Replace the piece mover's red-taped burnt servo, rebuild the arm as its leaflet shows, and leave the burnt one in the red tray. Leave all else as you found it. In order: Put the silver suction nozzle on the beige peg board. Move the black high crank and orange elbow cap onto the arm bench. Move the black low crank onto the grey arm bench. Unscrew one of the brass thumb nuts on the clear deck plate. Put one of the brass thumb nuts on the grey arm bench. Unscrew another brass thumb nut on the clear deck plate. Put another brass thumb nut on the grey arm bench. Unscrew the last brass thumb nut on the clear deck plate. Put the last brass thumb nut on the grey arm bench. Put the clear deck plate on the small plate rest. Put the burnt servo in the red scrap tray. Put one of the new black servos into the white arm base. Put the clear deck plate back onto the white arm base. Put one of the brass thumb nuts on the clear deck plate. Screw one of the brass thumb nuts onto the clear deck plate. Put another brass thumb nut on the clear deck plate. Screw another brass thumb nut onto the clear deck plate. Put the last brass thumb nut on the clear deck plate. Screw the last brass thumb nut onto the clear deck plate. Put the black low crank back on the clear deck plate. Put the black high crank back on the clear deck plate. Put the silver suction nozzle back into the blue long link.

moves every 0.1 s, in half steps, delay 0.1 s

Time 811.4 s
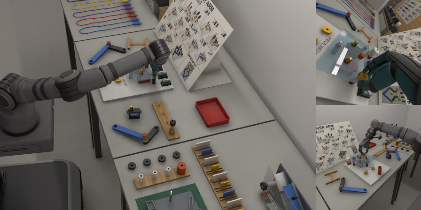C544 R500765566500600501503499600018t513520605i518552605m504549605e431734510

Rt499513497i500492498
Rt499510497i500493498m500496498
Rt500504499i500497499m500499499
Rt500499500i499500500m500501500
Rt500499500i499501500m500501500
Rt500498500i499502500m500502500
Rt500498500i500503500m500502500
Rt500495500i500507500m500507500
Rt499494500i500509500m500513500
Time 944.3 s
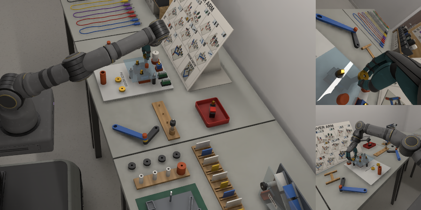C544 R491765592500600500471500596018t513522604i518554605m504551605e433733532

R500500498500538500500
R500500498500552500500t502513497i499489497
R500500498500560500500t502515496i498488496m500496499
R500500498500564500500t503517495i498487495
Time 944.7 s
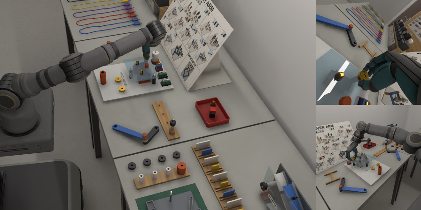C544 R491765592500600500490500599018t512522604i518554606m504551605e430727524

R500500498500564500500
R500500496502566500500t503515496i500488496
R500500496502566500500i500489497m500497499
R500500496502566500500t503513497i500490497
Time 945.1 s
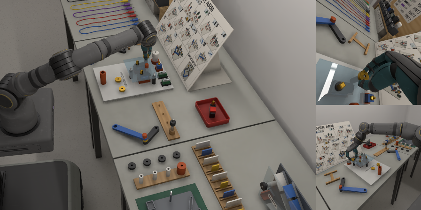C544 R491765592500600500519500598018t512522604i517553605m503551605e426720520

R500500498500564500500t503514496i499489496
R500500498500564500500t503516496i499487496m501496498
R500500498500564500500
R500498498500566500500t503517495
